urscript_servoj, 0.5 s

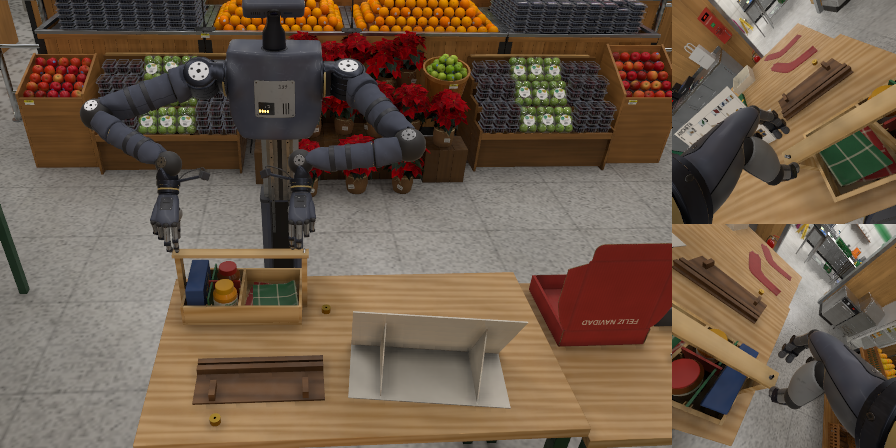R joints 45 71 -71 127 29 -61 68, 451 -279 241, 0 0 -100, 100 0 0, 48, tips 15 15 124, 24 78 126, 7 78 125, -10 41 66, -21 39 59. L joints 73 33 -101 123 29 -85 98, 449 66 248, 0 0 -100, -100 0 0, 48, tips 15 -15 124, 24 -78 125, 6 -78 125, -10 -41 66, -21 -39 59. Torso joints 936. Base. Camera 1835 100 1231, -83 5 -56, 4 100 2
servoj([0.7804, 1.2478, -1.2400, 2.2165, 0.5141, -1.0674, 1.1906]) # right
rq_move(127) # right
set_thumb([0.015, 0.015, 0.124]) # right
set_index([0.024, 0.078, 0.126]) # right
set_middle([0.007, 0.078, 0.125]) # right
set_ring([-0.010, 0.041, 0.066]) # right
set_little([-0.021, 0.039, 0.059]) # right
servoj([1.2681, 0.5708, -1.7612, 2.1411, 0.5132, -1.4862, 1.7057]) # left
rq_move(127) # left
set_thumb([0.015, -0.015, 0.124]) # left
set_index([0.024, -0.078, 0.125]) # left
set_middle([0.006, -0.078, 0.125]) # left
set_ring([-0.010, -0.041, 0.066]) # left
set_little([-0.021, -0.039, 0.059]) # left
set_torso([0.936])
set_base([0.000, 0.000, 0.0000])

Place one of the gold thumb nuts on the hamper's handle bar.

servoj([0.7812, 1.2423, -1.2393, 2.2197, 0.5111, -1.0758, 1.1934]) # right
set_index([0.024, 0.079, 0.126]) # right
set_middle([0.006, 0.078, 0.125]) # right
servoj([1.2675, 0.5785, -1.7622, 2.1494, 0.5098, -1.4866, 1.7067]) # left
set_little([-0.021, -0.040, 0.060]) # left
set_base([0.050, 0.005, 0.1910])
